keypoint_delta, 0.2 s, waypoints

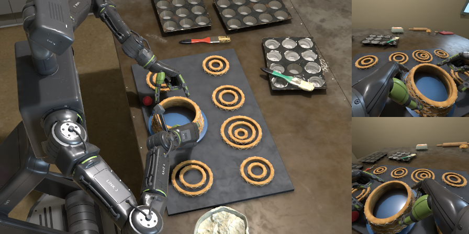R 23 1399 1097, -15 74 65, 97 -1 24, 63, tips 15 -6 125, 15 101 125, 6 43 74, -10 40 66, -21 39 59. L -12 1400 1242, 16 75 -65, -97 1 -24, 66, tips 15 8 124, 15 -102 125, 6 -43 74, -10 -40 66, -21 -39 60. Base. Camera 2288, 0 77 63, 100 0 0

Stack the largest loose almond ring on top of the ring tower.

R498501508504500500495500498t500498500i500500500m500500501r500501500l500500501 L503501489505500502496500500t500499500i500500500m500500500r500499499l500499500
